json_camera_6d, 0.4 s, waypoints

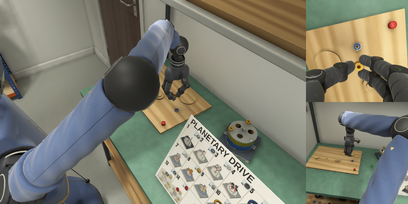R 106 -37 1087, 2 70 71, -96 21 -18, 5, tips 0 -15 176, 15 13 178, -15 13 178. Base. Camera 844, -2 -71 -71
{"arm": {"position": [0.106, -0.037, 1.087], "rotation": [0.281, 0.680, -0.677, -0.960, 0.212, -0.185], "gripper": 0.005, "thumb": [0.000, -0.015, 0.176], "index": [0.015, 0.013, 0.178], "middle": [-0.015, 0.013, 0.178]}, "base": [0.000, 0.000, 0.000]}

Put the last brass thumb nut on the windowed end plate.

{"arm": {"position": [0.178, -0.001, 1.030], "rotation": [0.666, 0.516, -0.539, -0.746, 0.482, -0.460], "gripper": 0.000, "thumb": [0.000, -0.003, 0.171], "index": [0.015, 0.003, 0.174], "middle": [-0.015, 0.004, 0.175]}, "base": [0.000, 0.000, 0.000]}
